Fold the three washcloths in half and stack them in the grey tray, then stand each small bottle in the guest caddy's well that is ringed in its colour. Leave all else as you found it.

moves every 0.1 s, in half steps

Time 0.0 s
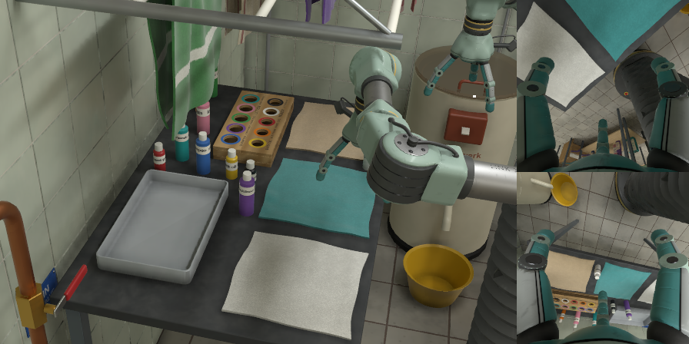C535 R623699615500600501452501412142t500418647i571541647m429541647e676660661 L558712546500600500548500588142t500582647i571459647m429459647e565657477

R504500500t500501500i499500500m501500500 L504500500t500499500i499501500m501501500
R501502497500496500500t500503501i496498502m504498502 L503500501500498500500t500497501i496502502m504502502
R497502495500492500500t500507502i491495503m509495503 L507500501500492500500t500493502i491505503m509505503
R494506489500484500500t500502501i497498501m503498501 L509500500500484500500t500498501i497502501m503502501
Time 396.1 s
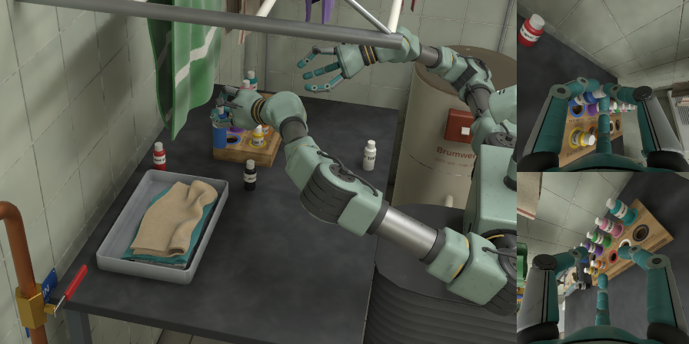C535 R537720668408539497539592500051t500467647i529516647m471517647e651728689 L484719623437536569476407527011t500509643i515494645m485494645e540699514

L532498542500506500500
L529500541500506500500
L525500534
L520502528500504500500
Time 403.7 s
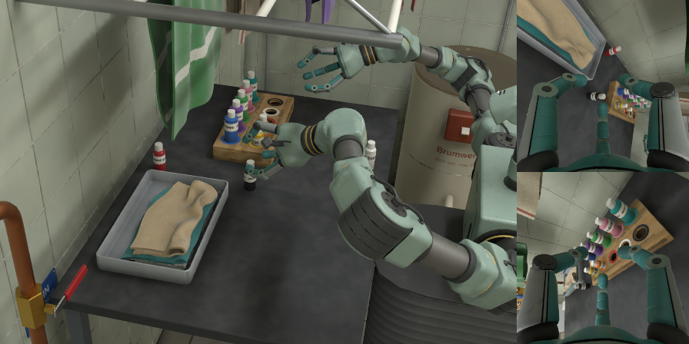C535 R537720668408539497539592500051t500467647i529516647m471517647e651728689 L504714564429554546453416527054t500535647i530482646m470482646e552680467

L493490399493486490500t500501500i501500500m499500500
L490490401493486492500m499500500
L487492400495486491500t500501500i501499500
L485490401495486491500e529506441
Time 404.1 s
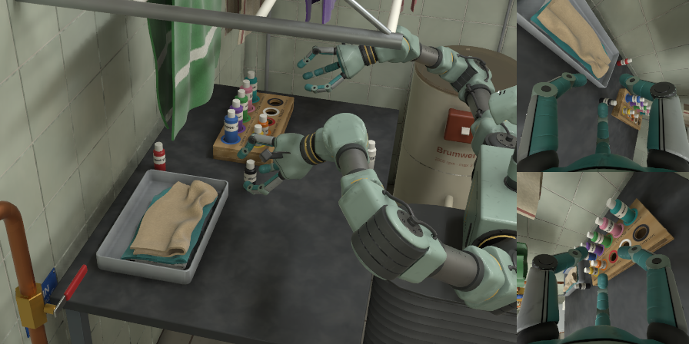C535 R537719668408539497539592500051t500467647i529516647m471517647e651728689 L503713548429559538447419526056t500536647i531482646m469482646e557681456

L481490401495486491500t500501500i501499500m499499500
L479490402493486492500
L475492404493486492500t500501500i501500500m499499500
L476492409495486491500
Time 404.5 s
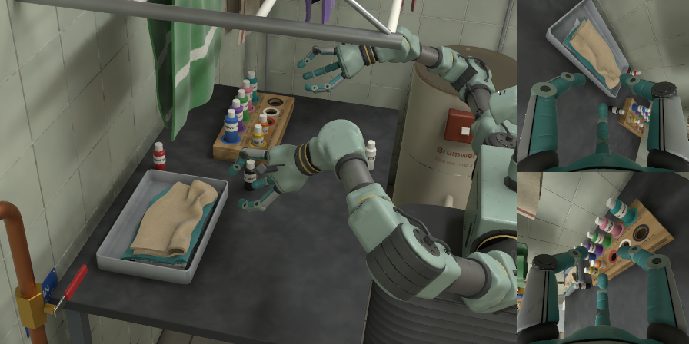C535 R537719668408539497539592500051t500467647i529516647m471517647e651728689 L499711533429563531442422524058t500537647i532481646m468481646e561682447

L475494416496488493500
L478494430497490495500
L483496448497492495500
L490496469
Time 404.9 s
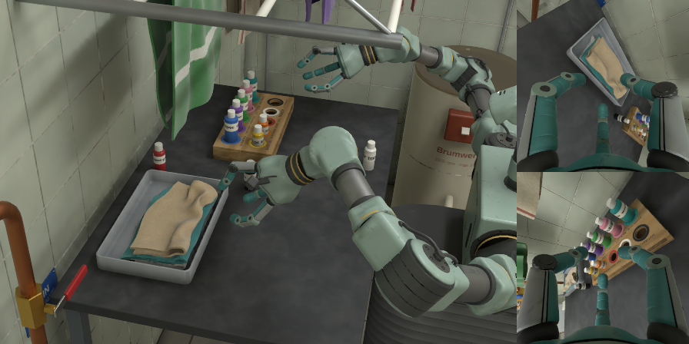C535 R537719668408539497539592500051t500467647i529516647m471517647e651728689 L495711521430566526438425522059t500538647i532482646m468481646e564685442

hold
hold
hold
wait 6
R509496495500496500500
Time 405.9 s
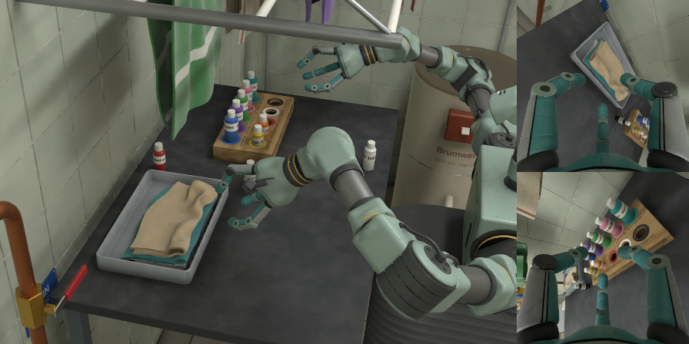C535 R537719668408539497539592500051t500467647i529516647m471517647e651728689 L495711519430567525437426522059t500538647i532482646m468481646e564685441

R518496490500490500500
R533498482500482500500
R546498475500474500500
R555500468502468499500
